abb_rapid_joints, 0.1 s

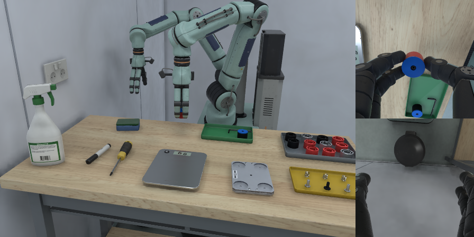R joints -41 37 -4 85 -39 84 -71, 527 71 70, 0 0 -100, 0 100 0, 152, tips 0 -92 177, 15 90 178, -15 90 178. L joints 31 -23 -17 116 -45 85 33, 189 555 114, 1 0 -100, 20 -98 0, 30, tips 0 27 177, 15 -25 178, -15 -27 178. Torso joints 332. Camera -28 1621 496, 20 -91 -36, -98 -21 0
T_ROB_R: MoveAbsJ [-40.6,37.2,-3.8,84.9,-38.6,84.3,-70.8], vmax, fine, tool0;
T_ROB_R: g_MoveTo 152.3;
T_ROB_R: Set_thumb [0.0,-91.8,176.7];
T_ROB_R: Set_index [15.2,90.1,178.2];
T_ROB_R: Set_middle [-15.2,90.1,178.2];
T_ROB_L: MoveAbsJ [31.4,-23.4,-17.0,116.4,-45.5,84.8,33.3], vmax, fine, tool0;
T_ROB_L: g_MoveTo 29.9;
T_ROB_L: Set_thumb [0.0,26.6,176.5];
T_ROB_L: Set_index [15.2,-25.0,178.0];
T_ROB_L: Set_middle [-15.2,-26.8,178.4];
Set_torso [332.1];

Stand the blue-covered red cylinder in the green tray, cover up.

T_ROB_R: MoveAbsJ [-40.6,37.2,-3.8,84.9,-38.6,84.1,-70.7], vmax, fine, tool0;
T_ROB_L: MoveAbsJ [32.2,-28.3,-17.8,119.7,-47.8,86.7,28.1], vmax, fine, tool0;
T_ROB_L: g_MoveTo 15.0;
T_ROB_L: Set_thumb [0.0,12.8,172.3];
T_ROB_L: Set_index [15.2,-15.7,175.1];
T_ROB_L: Set_middle [-15.2,-15.4,175.3];
